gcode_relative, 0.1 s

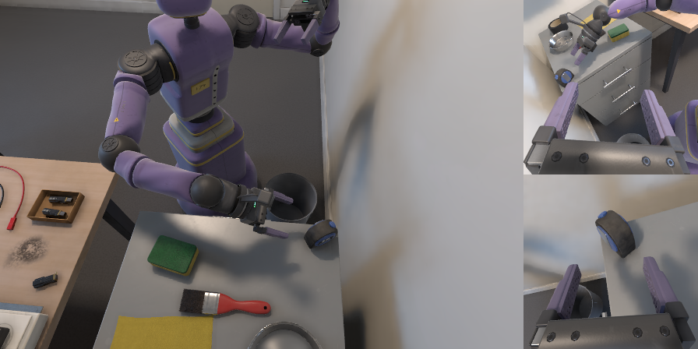R 587 -117 226, 63 61 -48, 64 -76 -12, 68. L 330 125 420, 31 -89 -34, -91 -17 -37, 68. Camera 749 -319 799, -41 35 -84, 64 76 0

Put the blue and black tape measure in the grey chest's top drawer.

T1 G91 G1 X3.6 Y0.8 Z1.8 A-2.0 B-0.7 C0.6 S68.0
